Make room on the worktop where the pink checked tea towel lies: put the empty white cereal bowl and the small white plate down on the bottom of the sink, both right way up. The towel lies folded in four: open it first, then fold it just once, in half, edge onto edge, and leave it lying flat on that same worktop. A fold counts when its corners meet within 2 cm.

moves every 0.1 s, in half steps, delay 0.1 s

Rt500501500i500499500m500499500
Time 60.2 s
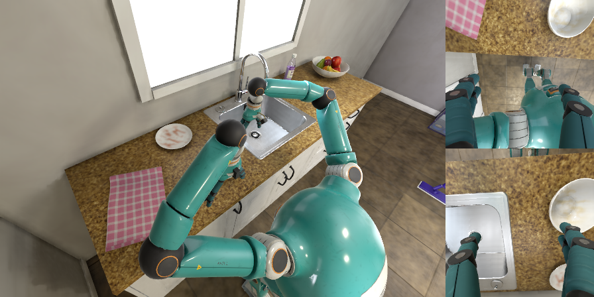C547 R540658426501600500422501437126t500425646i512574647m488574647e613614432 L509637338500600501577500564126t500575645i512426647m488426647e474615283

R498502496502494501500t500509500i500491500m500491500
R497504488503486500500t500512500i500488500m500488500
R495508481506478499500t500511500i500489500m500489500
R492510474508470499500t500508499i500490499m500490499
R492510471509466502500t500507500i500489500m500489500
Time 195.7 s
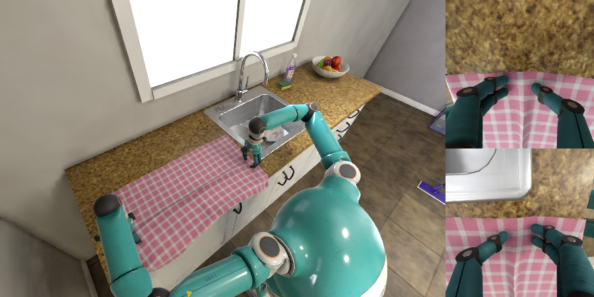C547 R546695411501600499563498423037t500473646i512526647m488527646e612642445 L425695318501600499437501577037t500528645i512474646m488473646e470642260

Lt500499500
Lt500500501
Lt500496500i500503500m500504500
Lt500492499i500506499m500507499
Lt500491498i500507499m500508499
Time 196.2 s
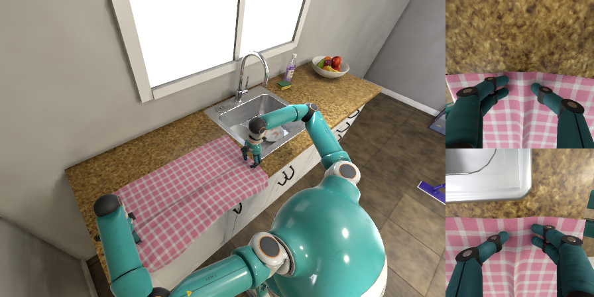C547 R546695411501600498563498423037t500473646i512526647m488527646e612642445 L425695318501600499437502578034t500526645i512475646m488475646e470642260

Lt500495499m500505499
Ri500503501 Lt500497500i500504500m500503500
Lt500500501
Rt500500499 Lt500501501i500500501
Li500500501
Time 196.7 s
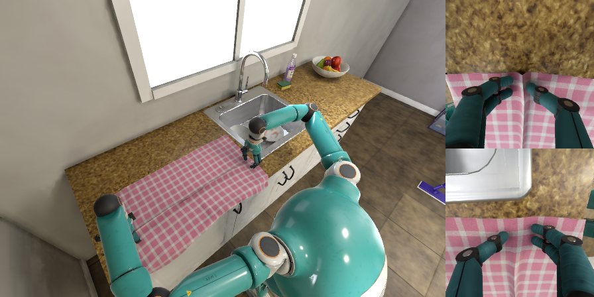C547 R546695411501600498563498423037t500473645i512526647m488527646e612642445 L425695318501600498437502577021t500519644i512481646m488481646e470642260

hold
R496504505t500500501 L496504505
R489502514 L490504513
R480504523t500500501 L483502519t500502501i500499500m500499500
R473504532 L475504529
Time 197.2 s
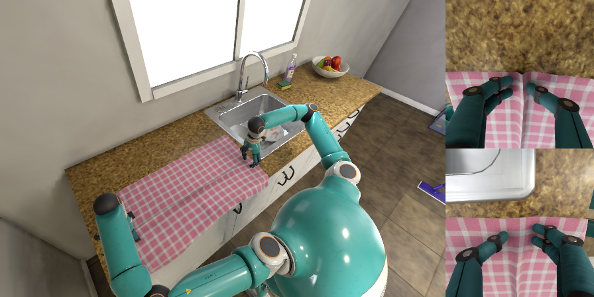C547 R544695413502600498563497423038t500473646i512529647m488527646e611643445 L424695320501600498437502577021t500519644i512481646m488481646e469642262

R468504538t500499500i500499500 L473504535
R468504541i500498500 L473504535e486496542
R470504540i500497500 L472504534
R468504538 L472502534
R468504538t500499500i500497500e484502495 L473502532
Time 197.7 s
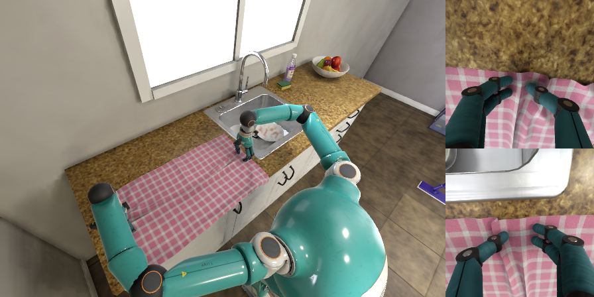C547 R536695422502600498563497423038t500473646i512529647m488527646e607644444 L417695328502600498437502577022t500519644i512480646m488480646e465642272

R470504540i500497499e482500494 L473502535
R468504541i500496499e478502493 L473504535
R468502538e480504493 L473502535
R469502537 L474502531
R477502530 L481502525
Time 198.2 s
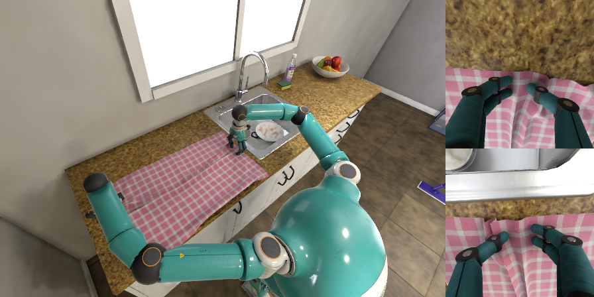C547 R528695433502600498563497423035t500474645i512526646m488527646e601645442 L410695337502600498437502577022t500519644i512480646m488480646e462643285

R484502521 L485502519
R491502511t500498500
hold
Rt500497501i500500501
hold
hold
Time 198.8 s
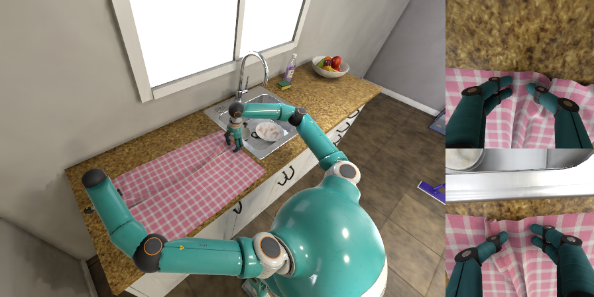C547 R525695436502600498563498423037t500472645i512525647m488527646e598646441 L407695340502600498437502577022t500519644i512480646m488480646e461644291

R500486500i500501500 L499486502
R499462502 L499460502
R491446508505500506500t500501500 L495446514505498506500t500506501i500495501m500495501
R479450517515498514500 L486450532513494515500t500507501i500493501m500493501
R472464527523494520500 L481466548520490520500t500506500
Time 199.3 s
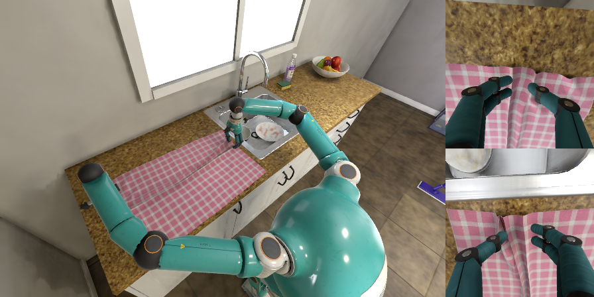C547 R524687438498600501564502423038t500471646i512526647m488527646e598643440 L406687343498600501436498577027t500523645i512479646m488479646e462642293

R467484530524494521500e510486500 L477484556523488523500
R466496532523494523500e510492503 L475494556523488523500
R466498532525494524500 L476498555522488524500
R467498533525494524500 L477498556523486525500
R467498533525494524500 L477498556525486524500
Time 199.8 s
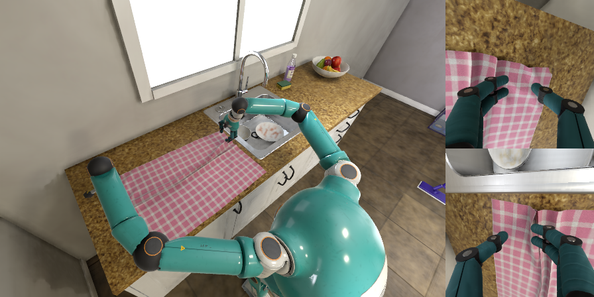C547 R514683447477595523564532431038t500472646i512526647m488527646e600640440 L399683358475595520432468566037t500528645i512474647m488474647e462641292

R466498534526494522500 L475500556525488524500
R466500534526494522500 L475500556523488525500
R467506530521494521500 L477504553522488524500
R472512527518494519500 L479514547518490519500
R479520521515496514500 L482524537513494513500
